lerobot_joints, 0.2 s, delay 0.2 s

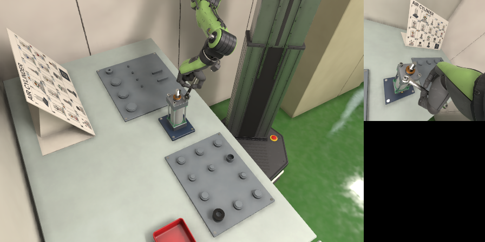R joints -15 31 117 -111 111, 302 -380 151, 5 9 -100, -25 -96 -9, 1, tips 18 34 107, 19 55 107, 7 45 65, -10 42 58. Torso joints 941. Base. Camera 1066 -390 881, -64 -1 -77, -6 100 3
{"j1.pos": -14.9, "j2.pos": 31.1, "j3.pos": 117.2, "j4.pos": -110.8, "j5.pos": 110.8, "grip.pos": 1, "thumb_x.pos": 18.3, "thumb_y.pos": 34.2, "thumb_z.pos": 106.8, "index_x.pos": 19.1, "index_y.pos": 55.0, "index_z.pos": 107.4, "middle_x.pos": 6.7, "middle_y.pos": 44.7, "middle_z.pos": 64.5, "ring_x.pos": -9.8, "ring_y.pos": 42.0, "ring_z.pos": 57.6, "t1.pos": 940.8, "forward.pos": 0.0, "left.pos": 0.0, "turn_left.pos": 0.0}

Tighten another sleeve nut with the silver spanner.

{"j1.pos": -13.8, "j2.pos": 28.3, "j3.pos": 117.0, "j4.pos": -112.5, "j5.pos": 123.9, "grip.pos": 0, "thumb_x.pos": 17.7, "thumb_y.pos": 38.8, "thumb_z.pos": 103.9, "index_x.pos": 18.9, "index_y.pos": 52.1, "index_z.pos": 106.1, "middle_x.pos": 6.7, "middle_y.pos": 44.8, "middle_z.pos": 64.5, "ring_x.pos": -9.7, "ring_y.pos": 41.2, "ring_z.pos": 58.2, "t1.pos": 940.8, "forward.pos": 0.0, "left.pos": 0.0, "turn_left.pos": 0.0}
